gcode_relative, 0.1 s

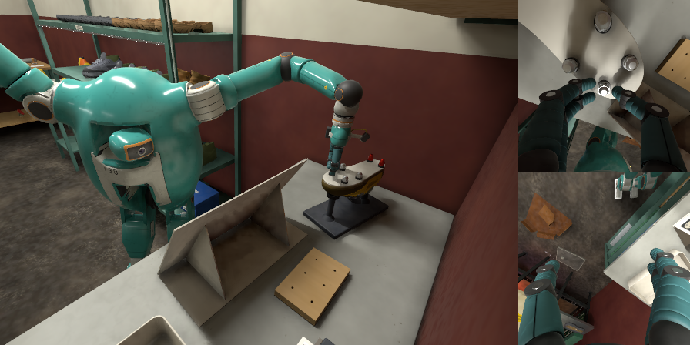R 365 -306 468, 0 0 -100, 0 100 0, 126, tips 0 -75 146, 12 74 147, -12 74 147. L 149 637 198, 0 0 -100, 94 -35 0, 23, tips 0 20 145, 12 -19 147, -12 -19 147. Base. Camera 850 334 600, -86 8 -51, 7 100 4

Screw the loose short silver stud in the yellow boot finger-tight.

T2 G91 G1 X0.0 Y0.0 Z0.0 A0.0 B0.0 C-0.2 S14.7
T2 M100 (thumb) 0.0 -2.0 0.0
T2 M100 (index) 0.0 1.8 0.1
T2 M100 (middle) 0.0 2.2 -0.5
